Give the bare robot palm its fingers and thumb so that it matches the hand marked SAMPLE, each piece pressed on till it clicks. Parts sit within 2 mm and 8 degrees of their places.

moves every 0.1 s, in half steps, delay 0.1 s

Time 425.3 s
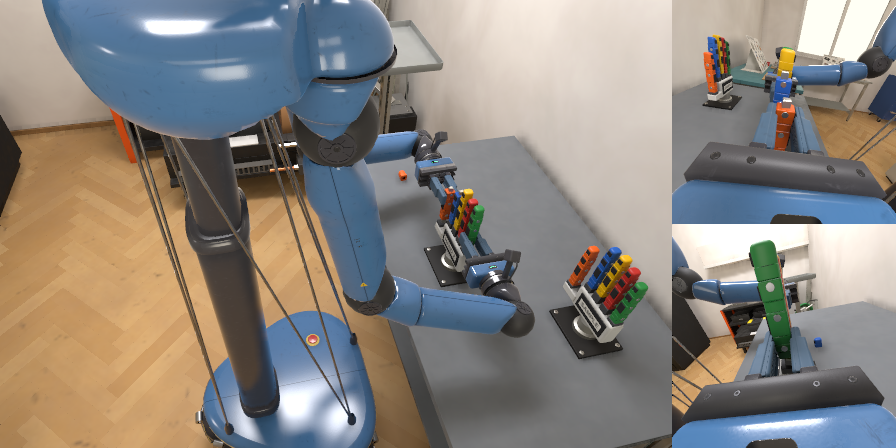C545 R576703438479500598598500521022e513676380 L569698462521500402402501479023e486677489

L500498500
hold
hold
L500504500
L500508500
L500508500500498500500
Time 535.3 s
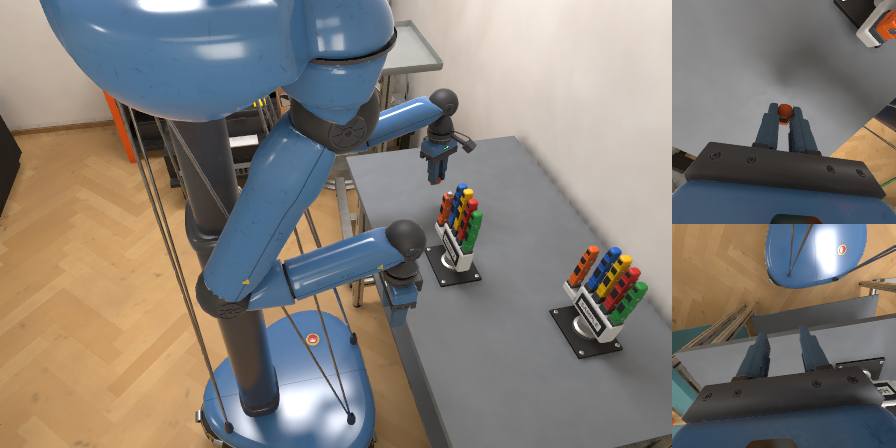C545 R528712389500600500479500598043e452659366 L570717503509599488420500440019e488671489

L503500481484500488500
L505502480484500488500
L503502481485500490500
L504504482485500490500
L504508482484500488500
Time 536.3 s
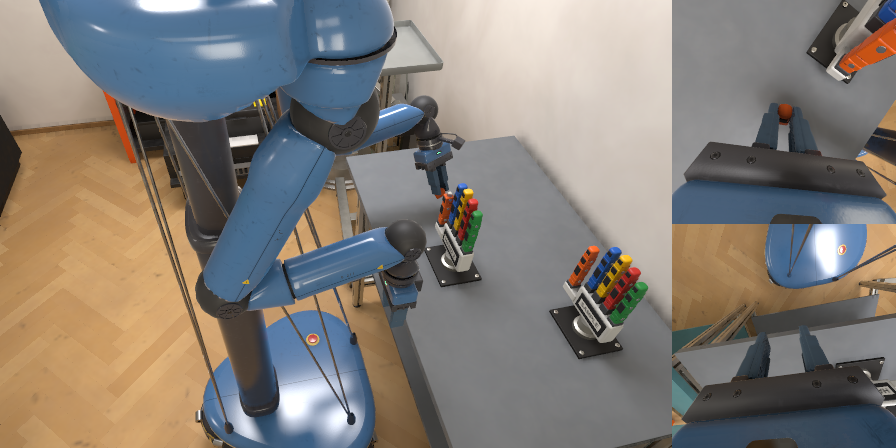C545 R528712389500600500479500598043e452659366 L572721494529587461420500440019e480672487

L505514488484500488500
L506514490484500488500
L506516490485500490500
L506518492487500489500
L506518492486500487500
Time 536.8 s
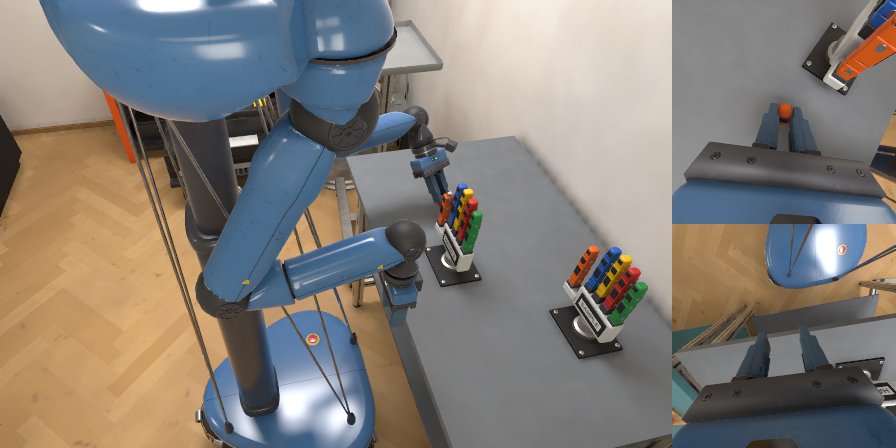C545 R528712389500600500479500598043e452659366 L573725491539577449420500440019e479672487

L506520492484500488500
L507522496485500490500
L507520496487500491500
L508518498490500492500
L504516499492500494500
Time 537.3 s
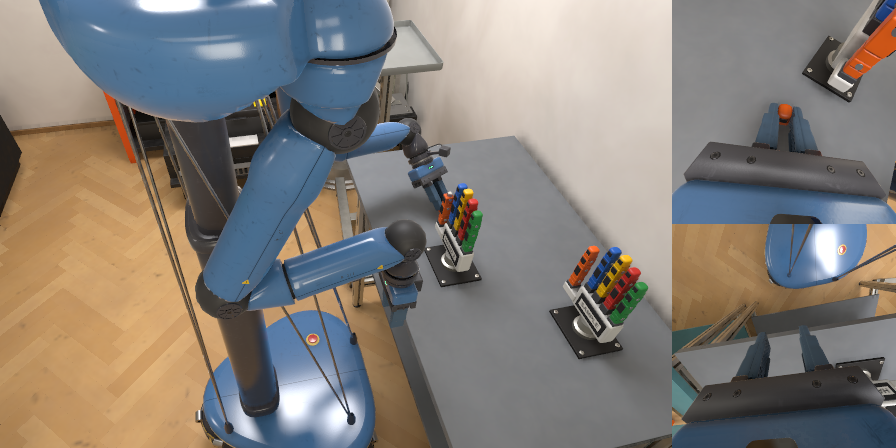C545 R528712389500600500479500598043e452659366 L575731489546565439420500440019e481672489

L502510499
L502504499498500499500
hold
hold
L500508500
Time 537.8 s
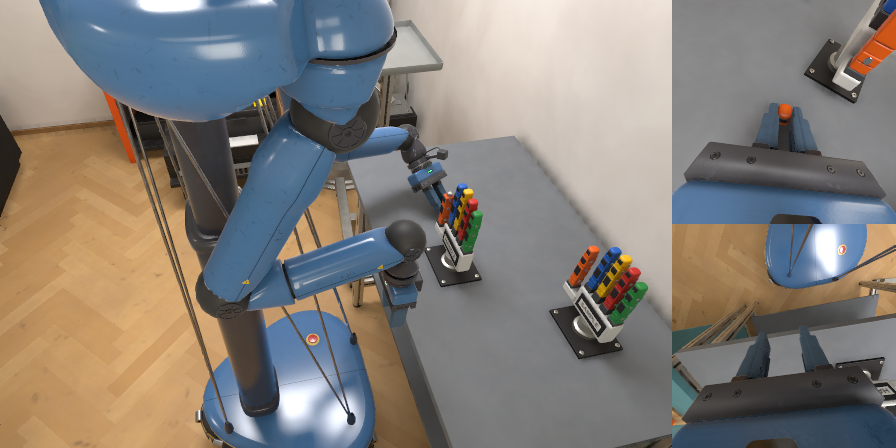C545 R528712389500600500479500598043e452659366 L576733489547561437420500440019e482672489

L498516499
L499514498
L500510500502498499523
L501508502
hold
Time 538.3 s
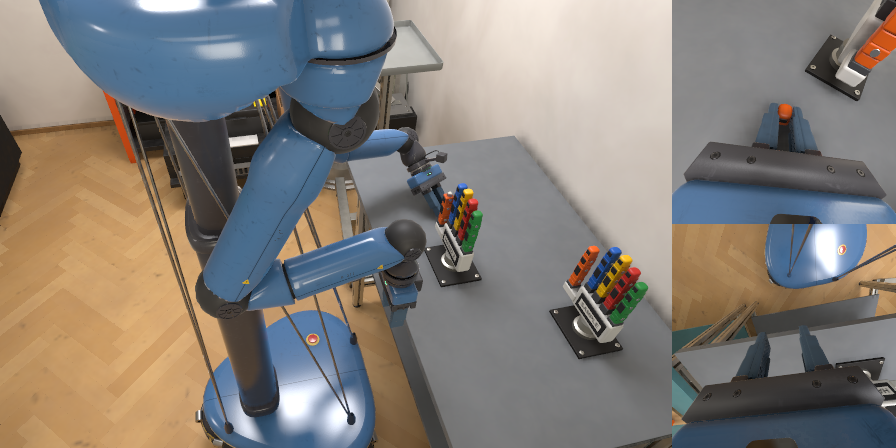C545 R528712389500600500479500598043e452659366 L576736489548561437420501440019e482672489

L500506500501500502500
hold
hold
hold
hold
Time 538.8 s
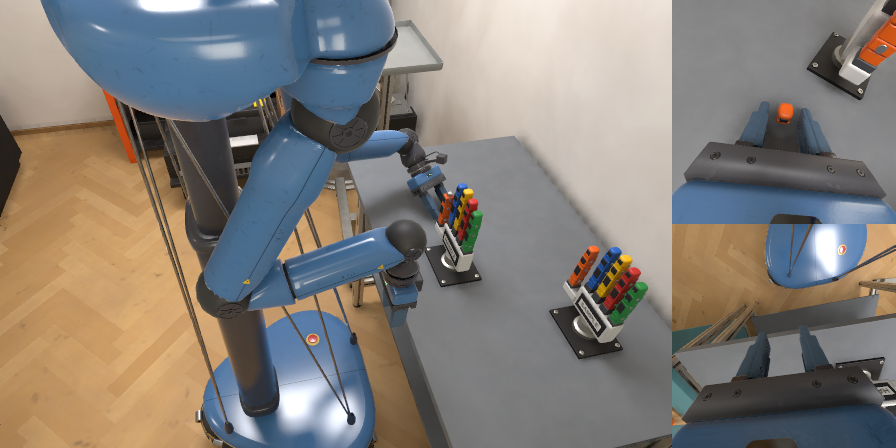C545 R528712389500600500479500598043e452659366 L576737489547562437420500440042e483672490

hold
L500478500
L500456500
L500446500
L500444500
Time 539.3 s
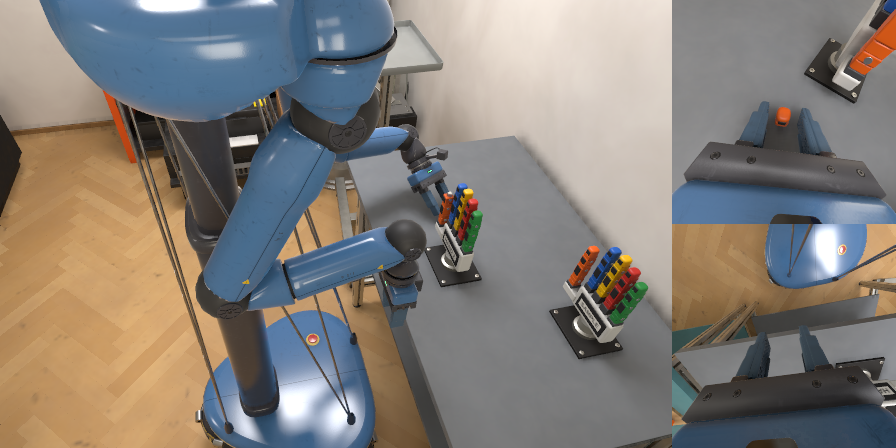C545 R528712389500600500479500598043e452659366 L576730489548562438420500440042e480672488

L499456498
L500474500
L502490499
hold
L500500500
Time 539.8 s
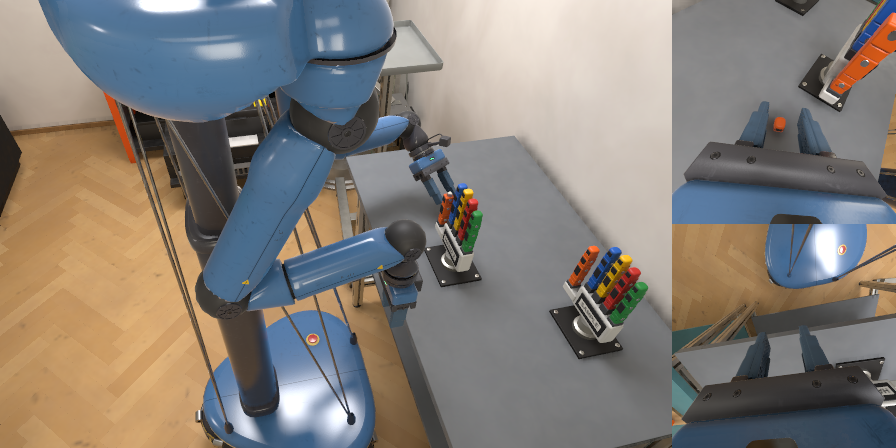C545 R528712389500600500479500598043e452659366 L576722489547562438420500440042e479672488

hold
hold
hold
L500494506500502500500
L501488512502508501500
L499490513510522506500
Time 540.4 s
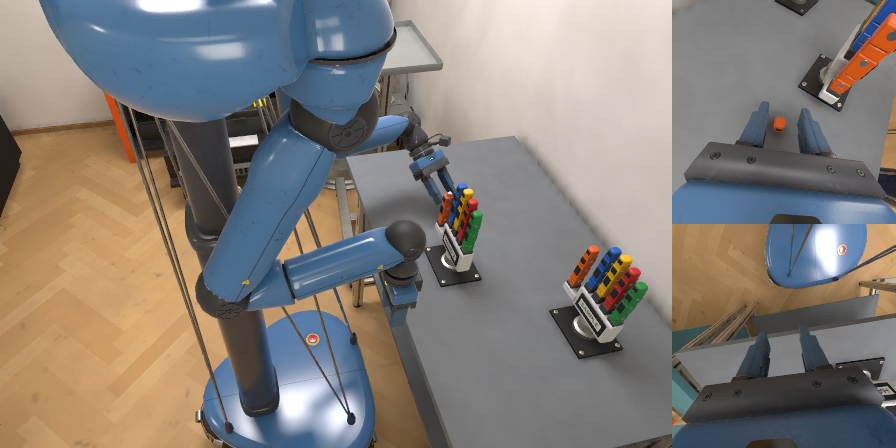C545 R528712389500600500479500598043e452659366 L576721490546562437419500441042e480672488

L495494512515534509500
L494494510515536509500
L494494510514532507500
L496496507512524505500
L497496505507514504500
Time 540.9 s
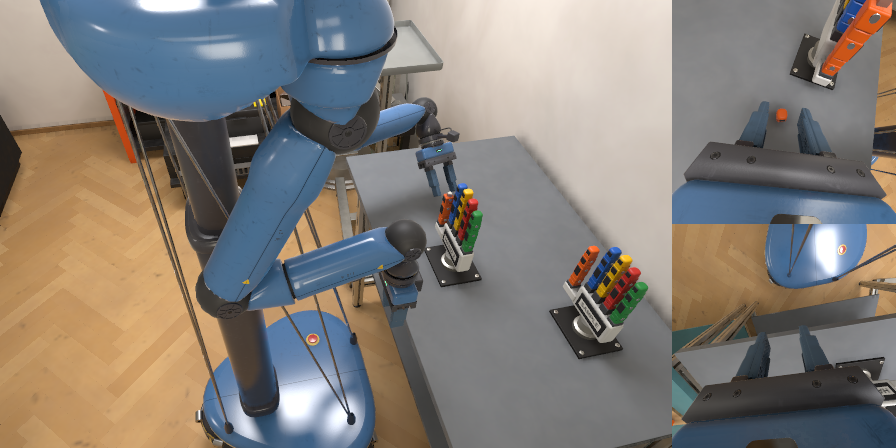C545 R528712389500600500479500598043e452659366 L575719493524572435406501466042e491670494

L499496502502506501500
hold
hold
R500498500
R500490500e498490501 L500490500e500490500
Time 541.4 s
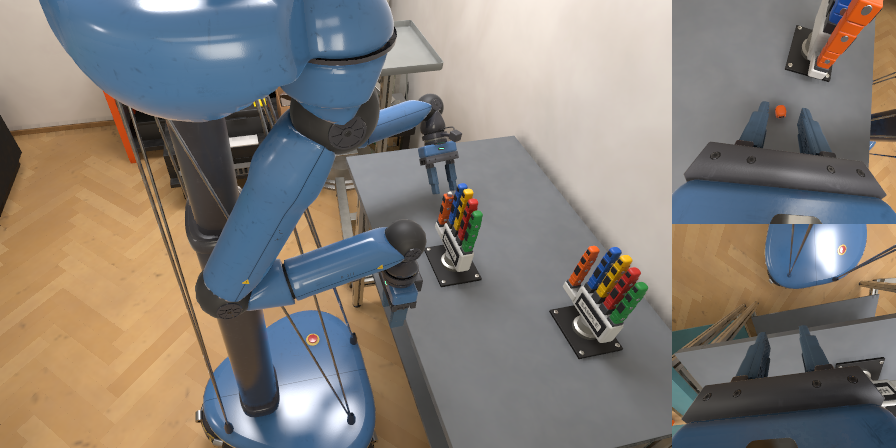C545 R528712389500600500479500598043e452659366 L574719493520574436404500470042e492670494

R500474500e498474501 L500474500e500474500
R500460500e498462501 L500460500e500462500
R500452500e500458500 L498450501e500458500
R500448500e500458500 L498446501e499458498
R500454500e500458500 L500456500e500460500
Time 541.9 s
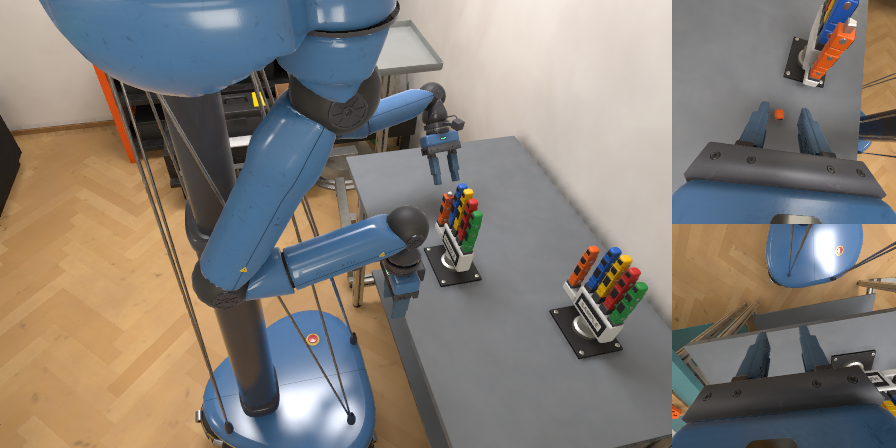C545 R528701389500600500479500598043e452650366 L574707493520574436405500470042e492661494

R500462500e498458501 L499464498e500460500
R500474500e498460501 L500474500e500460500
hold
hold
hold
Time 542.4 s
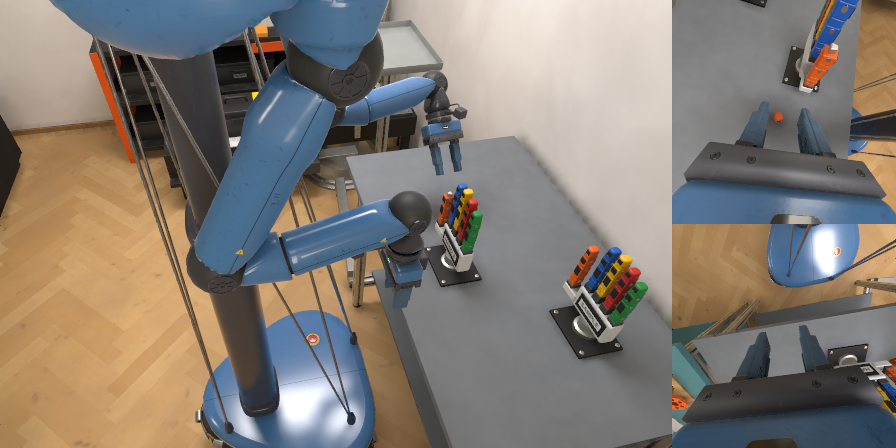C545 R528696389500600500479500598043e452642366 L574702493520574436405500470042e492653494

hold
hold
L501508496504512501500
L500520494511526501500
L500528494517542502500
L500532494523554502500
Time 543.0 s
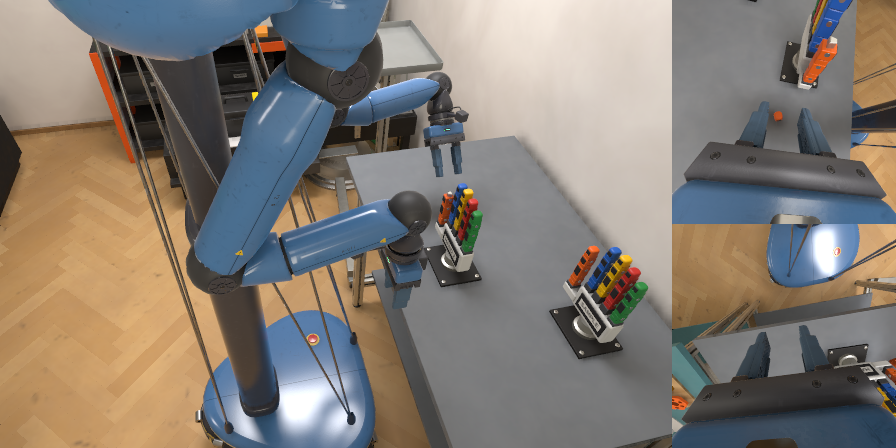C545 R528695389500600500479500598043e452642366 L574705492511578438401501484042e497652495

L500532494527562501500
L499530496526564497500
L497528497525562493500
L497528497524562490500
L501530496524562488500
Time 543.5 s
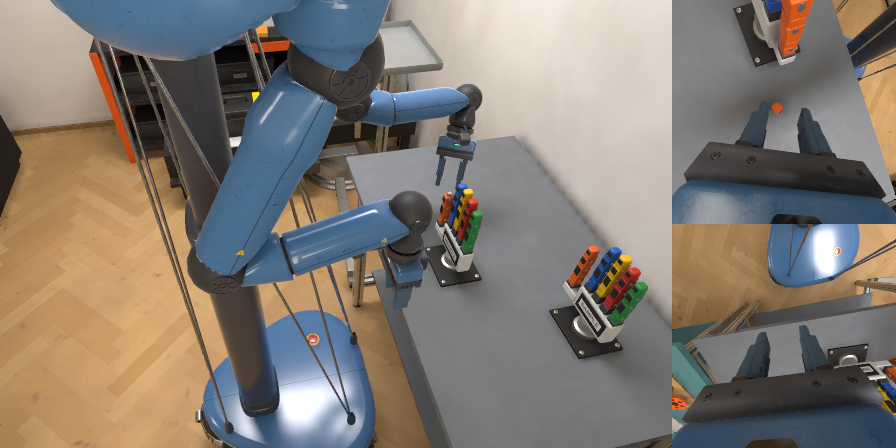C545 R529695389500600500479500598043e452642366 L574714491483591461409501542042e508649493

L502532493521560486500
L504532493517554485500
L504530493513544486500
L505522495508528490500
L503514495504516493500
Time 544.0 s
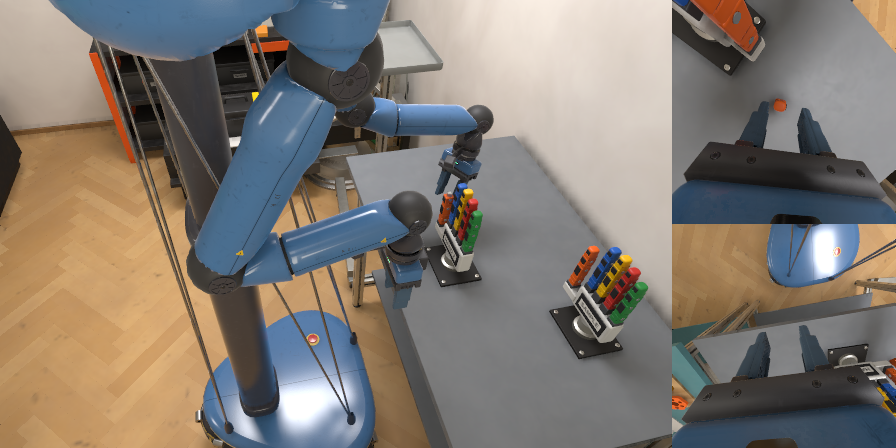C545 R528695389500600500479500598043e452642366 L575723489481597486441500581042e508649489

hold
L499500498500502500500
hold
L500500500
hold
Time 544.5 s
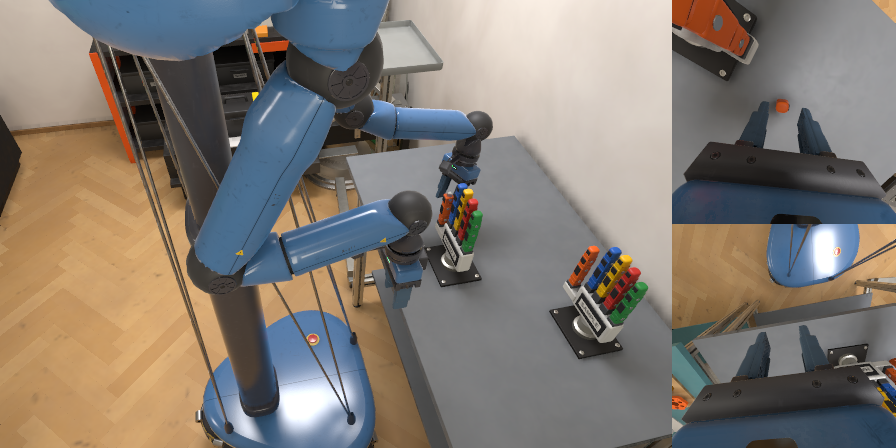C545 R528695389500600500479500598043e452642366 L575724489483598488445500583042e508649488

hold
L500520500
L500542500500498500500
L500552500
L500554500501500498490
L502540499501500498500
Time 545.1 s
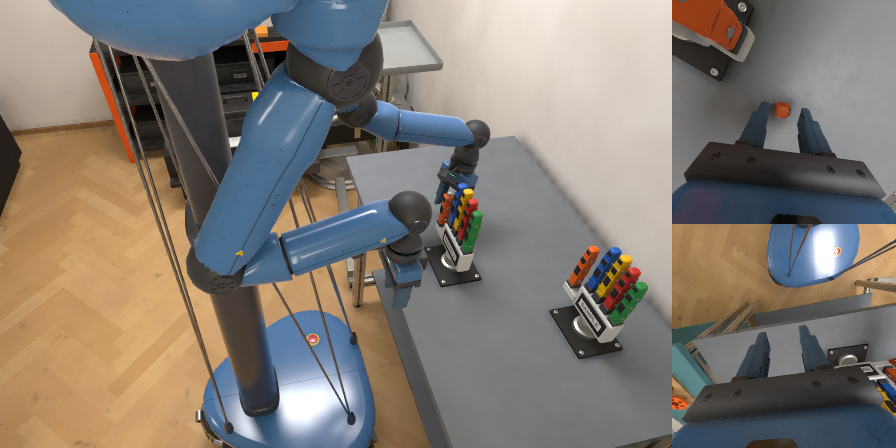C545 R528695389500600500479500598043e452642366 L575733489483598488444500583042e512647489

L499522498
L500508500
L500502500
hold
L500500500500500500468
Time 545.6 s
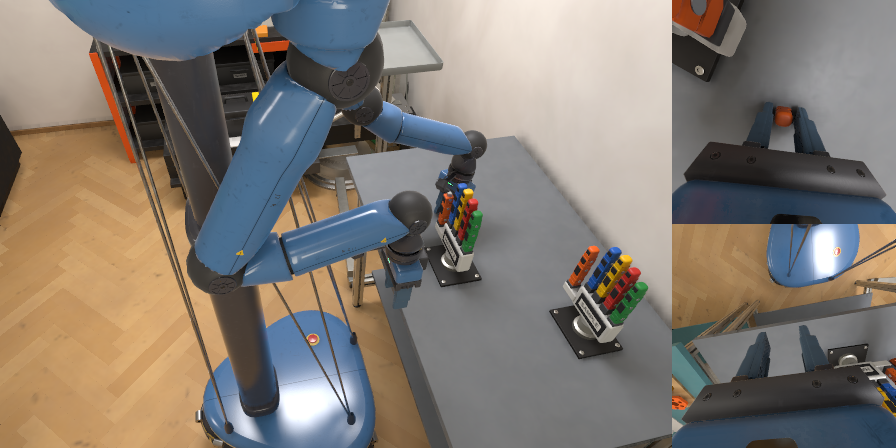C545 R528695389500600500479500598043e452642366 L575738489483598489444500583032e513647489

hold
hold
hold
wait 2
L498484499500494500500
L493466496500488500500
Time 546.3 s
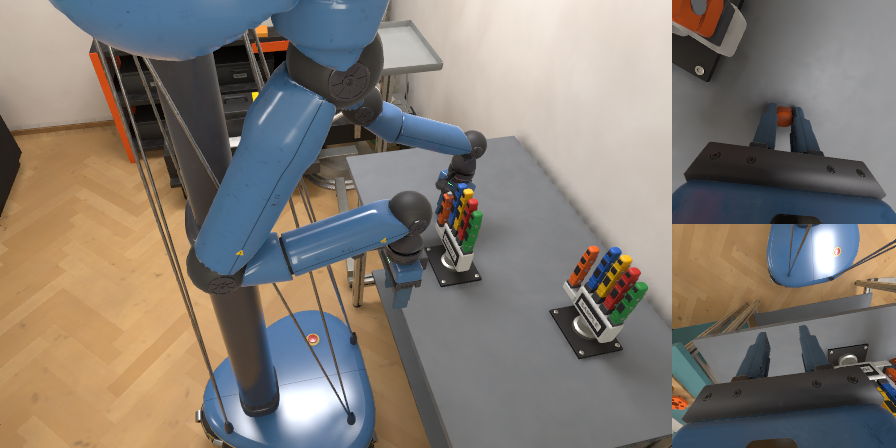C545 R528695389500600500479500598043e452642366 L575737489484598488443500582023e512647489

L490450492500478500500
L487436491501468502500
L487434489499464502500
L489438488498462501500
L491442490500462500500
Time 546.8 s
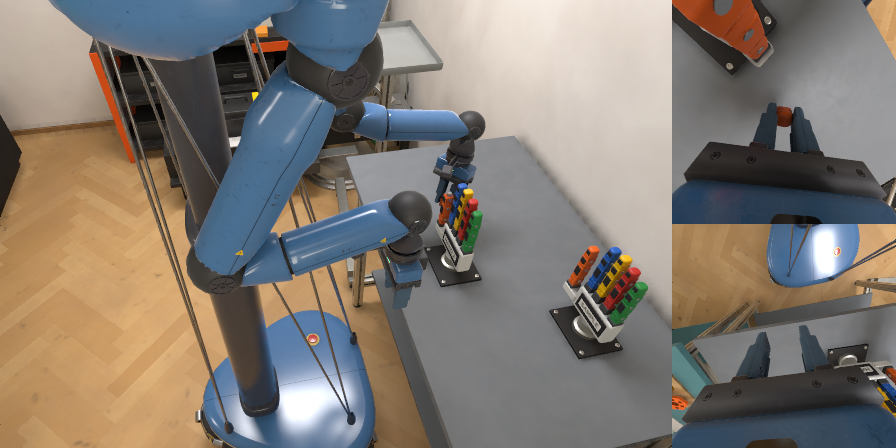C545 R528695389500600500479500598043e452642366 L572720486488598484422501562023e501651488

L493446489501462502500
L493448487499462502500
L492450486498462501500
L492452486500462500500
L493454481500462500500
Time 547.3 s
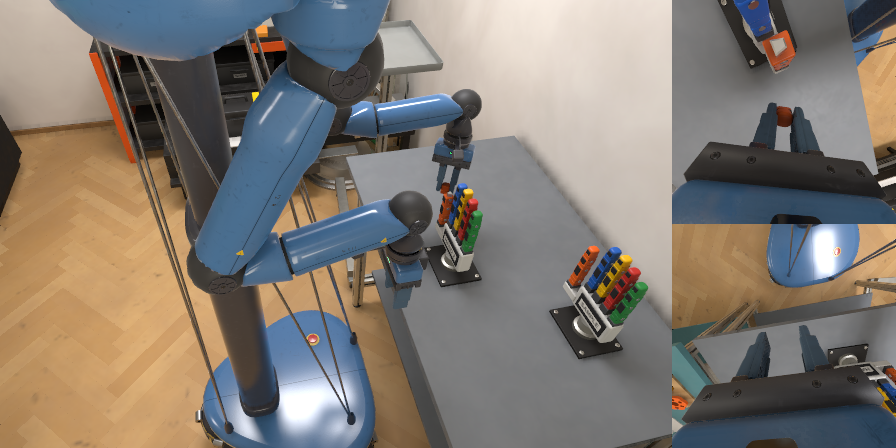C545 R528695389500600500479500598043e452642366 L570706483494598480404500530023e494653487

L494454477498462501500
L493454475498462501500
L494456470501462502500
L496458462501464502500
L498468455500468500500
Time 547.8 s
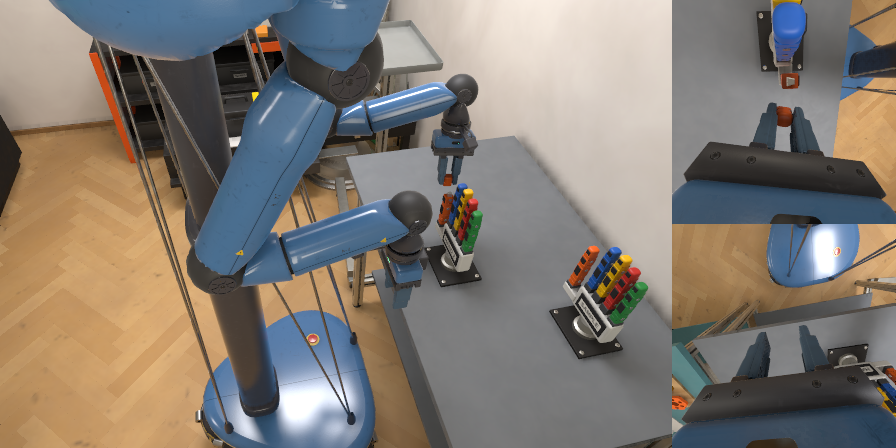C545 R528695389500600500479500598043e452642366 L569693474501598480400500493023e490654485

L498480453498474501500
L499490463498484501500
L500496477500492500500
L499498490500496500500
hold
